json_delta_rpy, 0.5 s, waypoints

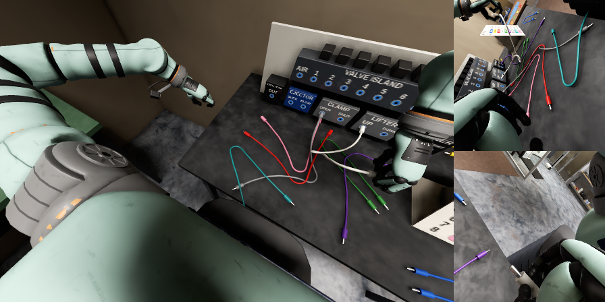R 349 -170 209, 8 6 -100, -98 -17 -8, 2, tips 15 28 90, 16 48 92, 5 38 53. L 409 326 144, 26 -1 -97, -18 98 -5, 11, tips 14 -23 91, 14 -56 91, 6 -36 62. Base. Head 30 56. Camera 100 37 536, 41 28 -87, 50 -87 -5

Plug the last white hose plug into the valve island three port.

{"right": {"position": {"x": 56.7, "y": 77.5, "z": 33.9}, "rotation": {"roll": -0.5, "pitch": -11.1, "yaw": 29.5}, "grip": 0.00, "thumb": {"thumb_x": 2.2, "thumb_y": 17.2, "thumb_z": -11.1}, "index": {"index_x": 2.6, "index_y": -15.4, "index_z": -9.4}, "middle": {"middle_x": 0.0, "middle_y": 0.1, "middle_z": 0.0}}, "left": {"position": {"x": 0.0, "y": 0.3, "z": -0.1}, "grip": 0.14, "thumb": {"thumb_x": -0.6, "thumb_y": 0.1, "thumb_z": -0.2}, "index": {"index_x": -0.5, "index_y": -0.2, "index_z": 0.1}, "middle": {"middle_x": 0.0, "middle_y": 0.0, "middle_z": 0.1}}}
